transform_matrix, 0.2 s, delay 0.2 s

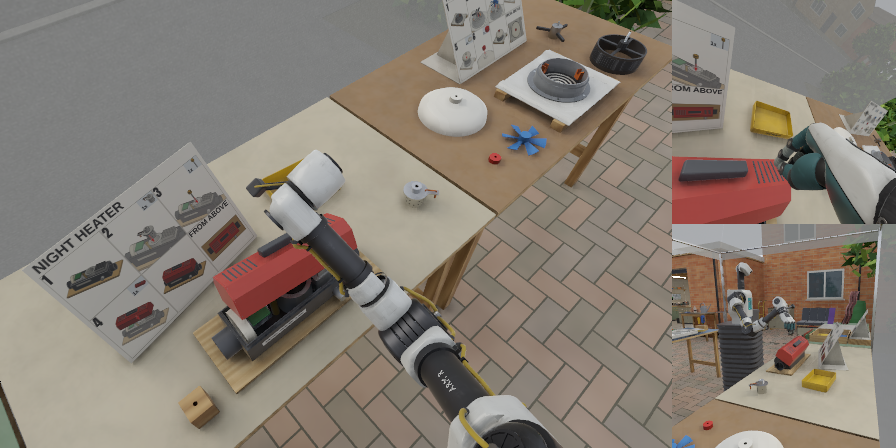R 524 -470 242, 0 1 -100, 70 -72 -1, 0, tips 14 51 121, 22 54 125, 3 47 122, -10 43 56, -22 42 51. Base. Camera 143 -57 931, 36 -48 -80, -81 -59 -1
matrix: 0.716 0.698 -0.004 0.524 0.698 -0.716 0.005 -0.470 0.001 -0.007 -1.000 0.242; gripper: 0.000; thumb: 0.014 0.051 0.121; index: 0.022 0.054 0.125; middle: 0.003 0.047 0.122; ring: -0.010 0.043 0.056; little: -0.022 0.042 0.051
base: 0.000 0.000 0.000

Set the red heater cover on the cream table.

matrix: 0.460 0.842 -0.284 0.561 0.888 -0.432 0.157 -0.435 0.009 -0.324 -0.946 0.222; gripper: 0.046; thumb: 0.015 0.014 0.124; index: 0.024 0.078 0.125; middle: 0.005 0.078 0.125; ring: -0.010 0.040 0.065; little: -0.021 0.040 0.058
